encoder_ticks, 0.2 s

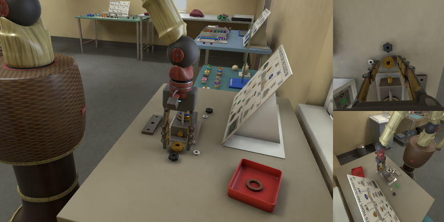R joints 26 29 36 82 0 32 -100, 560 -260 833, 0 0 -100, -96 28 0, 55. Torso joints 256. Base. Camera 495 -913 1263, 4 89 -44, 100 -3 3
2348,2375,2463,2983,2052,2415,908,55,256,0,0,2048

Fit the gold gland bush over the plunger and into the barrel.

2348,2375,2463,2983,2052,2416,908,27,256,0,0,2048
